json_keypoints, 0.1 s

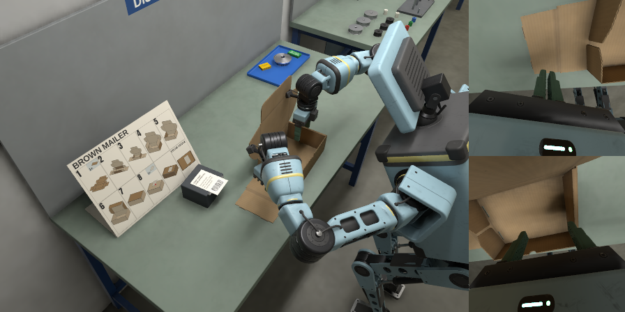R 524 54 124, 0 0 -100, 6 -100 0, 80. L 477 362 115, 1 1 -100, -30 -95 -1, 6. Base. Camera 82 1071 1102, 42 -55 -72, -81 -59 -2
{"right": {"points": [524.1, 54.5, 243.6, 520.9, 104.0, 123.5, 527.3, 4.5, 123.7]}, "left": {"points": [476.0, 361.4, 235.3, 472.9, 349.8, 115.2, 480.6, 374.3, 115.4]}, "base": [0.0, 0.0, 0.000]}

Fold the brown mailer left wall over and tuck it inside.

{"right": {"points": [524.1, 54.5, 243.2, 520.6, 104.1, 123.1, 527.1, 4.6, 123.2]}, "left": {"points": [466.6, 388.9, 235.6, 466.9, 379.8, 115.5, 467.5, 399.7, 115.6]}}
